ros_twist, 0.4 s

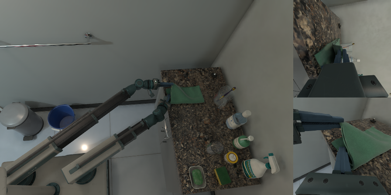R 498 -762 888, 76 -49 -43, -54 -84 1, 0. L 552 -776 953, 2 -99 -15, 1 -15 99, 4. Camera -75 -443 2075, 43 -12 -90, -11 -99 7

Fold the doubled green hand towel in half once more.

right_twist: {linear: {x: 0.000, y: 0.000, z: 0.000}, angular: {x: 0.00, y: 0.00, z: 0.00}}
right_gripper: {position: 0.003}
left_twist: {linear: {x: 0.000, y: -0.008, z: 0.018}, angular: {x: -0.08, y: 0.01, z: 0.03}}
left_gripper: {position: 0.000}
